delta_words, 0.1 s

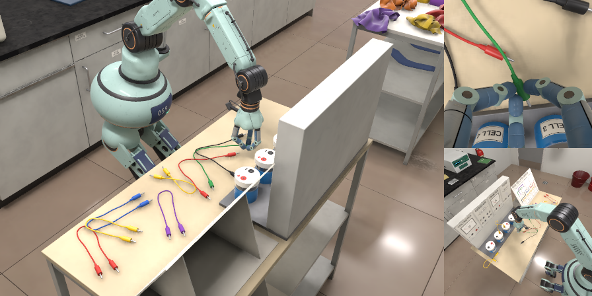R 105 933 1225, 0 100 0, 97 0 25, 9, tips 0 -11 144, 14 8 146, -9 2 143. Base. Camera 984, 1 61 79, 100 -2 0

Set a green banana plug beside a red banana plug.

R right 2 down 5 away 20 ccw 8 close 9t500504498i489494495m506501498 B500500500
